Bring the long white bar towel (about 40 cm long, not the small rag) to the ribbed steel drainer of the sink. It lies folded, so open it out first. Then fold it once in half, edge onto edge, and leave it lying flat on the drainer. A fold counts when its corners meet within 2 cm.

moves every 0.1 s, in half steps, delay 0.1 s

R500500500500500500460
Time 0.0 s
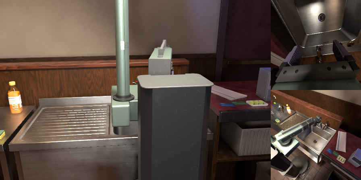C517 R547601643500600501400500491094e543553618

R513500498500504500460
R532500497500508500460
R556500494500516500460
R579500493500522500471
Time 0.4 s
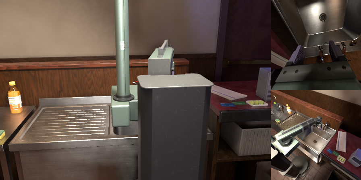C517 R554601642500600501400500498058e549553617

R592500491500524500500
R594500490500526500500
R594500490499526499500
R593500492499526499500
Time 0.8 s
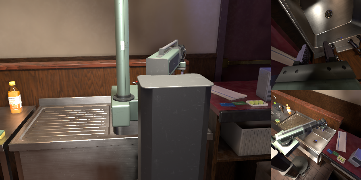C517 R575601640500600500402500518044e566553616

R593500492501526499500
R593500489501526499500
R593500489499526499500
R593500492499526499500
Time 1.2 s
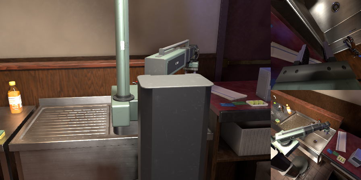C517 R596601638500600500407500537044e584553616

R593500492500526500500
R594500490500526500500
R594500490499526499500
R593500492500526497500
